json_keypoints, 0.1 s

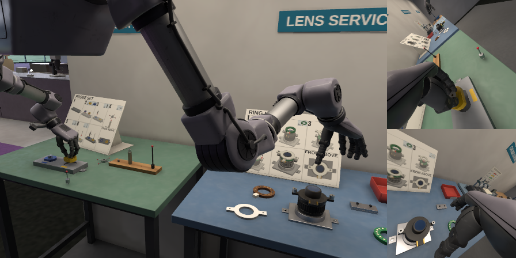R 584 -428 1120, 7 3 -100, 91 -41 5, 96, tips 15 -12 123, 26 105 124, 5 106 125, -16 106 122, -40 102 103. L 265 560 950, 8 3 -100, -47 88 -1, 11, tips 14 -32 124, 21 -57 125, 5 -59 126, -12 -43 56, -28 -40 51. Base. Camera -220 -578 1399, 73 62 -28, 65 -76 2
{"right": {"points": [576.3, -431.1, 1239.7, 531.7, -404.0, 1117.0, 637.2, -452.0, 1123.0], "thumb": [15.0, -12.0, 123.1], "index": [25.9, 105.4, 124.4], "middle": [5.0, 106.3, 125.3], "ring": [-16.1, 106.2, 121.7], "little": [-39.7, 102.0, 103.2]}, "left": {"points": [255.2, 556.6, 1069.5, 257.7, 573.8, 949.8, 272.4, 546.1, 950.2], "thumb": [14.3, -31.9, 124.1], "index": [21.3, -57.3, 125.4], "middle": [5.0, -59.1, 125.7], "ring": [-11.8, -42.8, 55.8], "little": [-27.7, -40.2, 51.1]}, "base": [0.0, 0.0, 0.000]}

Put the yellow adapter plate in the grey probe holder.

{"right": {"points": [576.3, -431.0, 1239.6, 531.7, -403.8, 1117.0, 637.2, -451.7, 1122.9]}, "left": {"points": [254.4, 558.2, 1060.7, 259.1, 570.9, 941.0, 268.5, 553.2, 941.2], "thumb": [15.8, -46.3, 119.8], "index": [20.4, -49.7, 122.6], "middle": [5.0, -51.0, 122.3], "ring": [-11.5, -42.1, 56.4], "little": [-27.4, -39.7, 51.3]}, "base": [0.1, 0.0, 0.000]}
